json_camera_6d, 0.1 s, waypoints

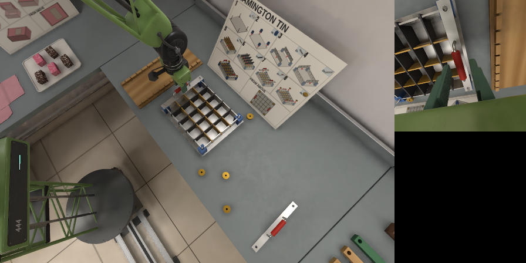R -64 -175 707, 8 31 95, -64 -71 29, 36. Base. Camera 1556, -7 -31 -95
{"arm": {"position": [-0.064, -0.175, 0.707], "rotation": [-0.762, 0.632, -0.143, -0.643, -0.711, 0.285], "gripper": 0.036}, "base": [0.000, 0.000, 0.000]}

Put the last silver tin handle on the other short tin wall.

{"arm": {"position": [-0.049, -0.160, 0.669], "rotation": [-0.769, 0.623, -0.146, -0.636, -0.717, 0.287], "gripper": 0.036}, "base": [0.000, 0.000, 0.001]}
